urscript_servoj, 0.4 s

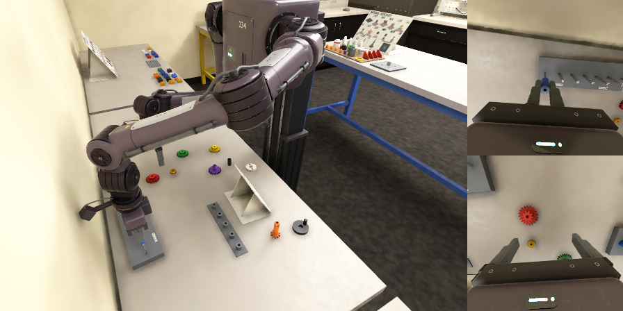R joints -2 -6 -6 105 -26 -104 32, 424 -128 82, 0 0 -100, 0 -100 0, 110. L joints 84 31 -108 65 -68 4 125, 576 240 108, 0 0 -100, 0 -100 0, 17. Torso joints 828. Base. Camera 574 739 699, -40 -69 -60, -87 50 0
servoj([-0.0416, -0.1046, -0.1074, 1.8262, -0.4619, -1.8191, 0.5530]) # right
rq_move(0) # right
servoj([1.4740, 0.5489, -1.8919, 1.1340, -1.1926, 0.0761, 2.1830]) # left
rq_move(217) # left
set_torso([0.828])
set_base([0.000, 0.000, 0.0000])

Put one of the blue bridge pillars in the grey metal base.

servoj([1.4546, 0.5385, -1.8952, 1.1106, -1.1755, 0.0748, 2.1732]) # left
rq_move(255) # left
set_base([0.000, 0.000, -0.0001])
